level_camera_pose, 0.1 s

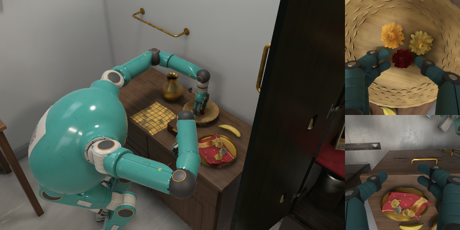R 46 1076 913, 0 100 0, -72 0 70, 52, tips 0 -35 145, 12 34 146, -12 34 147. L 150 1185 1354, 0 100 0, 57 0 82, 41, tips 0 30 146, 12 -28 147, -12 -28 147. Base. Camera 1213, 0 67 74, 100 1 0
R512769478500600500428500570052t500500500i500500500m500500500 L538796589500600500557500582041t500500500i500500500m500500500 B500500500

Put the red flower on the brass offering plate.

Rm500501499 L537798588500600500557500582041
